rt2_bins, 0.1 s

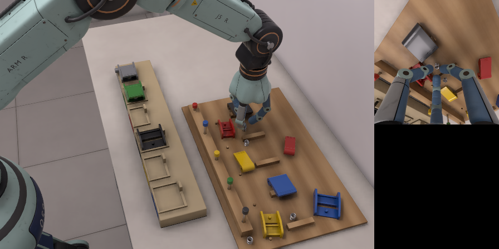R 576 92 46, -1 1 -100, 35 -94 -1, 16, tips 0 -16 147, 14 8 146, -13 8 146. Base. Camera 273 -580 794, 16 67 -73, 97 -23 0

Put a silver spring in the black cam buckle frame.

0 128 128 127 127 128 127 220 128 128 128 128 128 128 128 128 128 128 128 128
